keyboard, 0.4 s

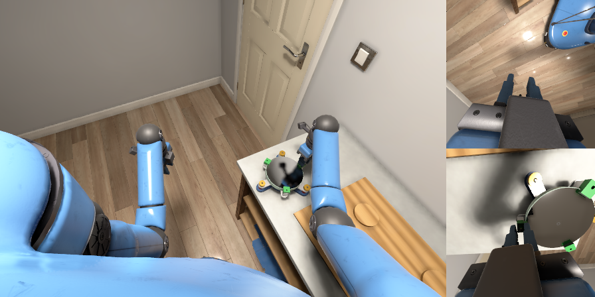R 332 753 440, 0 100 0, -85 0 -53, 16. L -225 754 412, 3 100 3, -21 4 -98, 30. Base. Camera 852, 0 83 56, 100 0 0

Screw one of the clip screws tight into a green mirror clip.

R> q48
